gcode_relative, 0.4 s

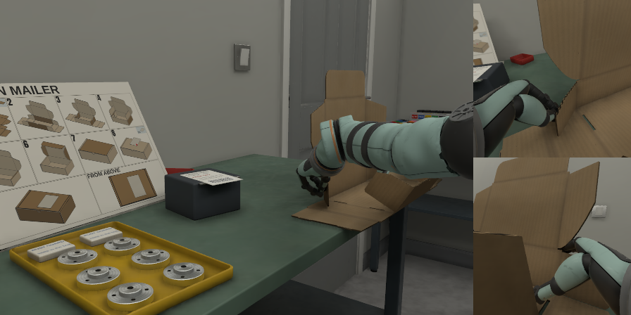R 573 -98 37, 34 77 -54, 81 5 58, 81, tips 19 -8 104, 17 82 106, 3 90 105. L 544 176 41, 4 -64 -77, -100 -5 -1, 0, tips 11 -42 102, 18 -38 104, 2 -39 104. Base. Camera 68 985 276, 65 -74 -18, -75 -66 0

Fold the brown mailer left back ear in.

T2 G91 G1 X-23.6 Y-40.6 Z-0.8 A0.2 B-1.9 C1.7 S0.0
T2 M100 (thumb) -0.2 2.8 2.9
T2 M100 (index) 0.4 -1.5 1.8
T2 M100 (middle) -0.5 0.3 1.0
